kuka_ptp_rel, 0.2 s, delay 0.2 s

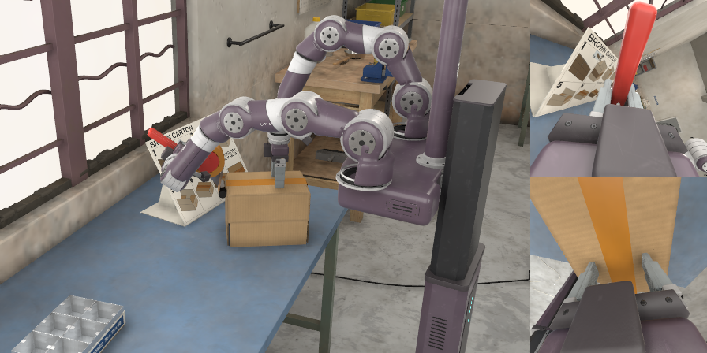R joints -13 28 42 86 0 24 -20, 431 -102 971, 0 0 -100, 56 -83 0, 80. L joints 6 79 10 54 -69 -74 88, 689 56 1070, 54 -84 -1, -49 -33 81, 27. Torso joints 843. Base. Camera -338 1464 1718, 42 -82 -39, -88 -47 2

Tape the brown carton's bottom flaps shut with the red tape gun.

R: PTP_REL {A1 0.00, A2 0.06, A3 -0.03, A4 -0.06, A5 0.00, A6 0.04, A7 0.00}
L: PTP_REL {A1 0.06, A2 -2.57, A3 0.90, A4 1.45, A5 -0.37, A6 0.51, A7 -4.90}
L: GRIP(0.0)
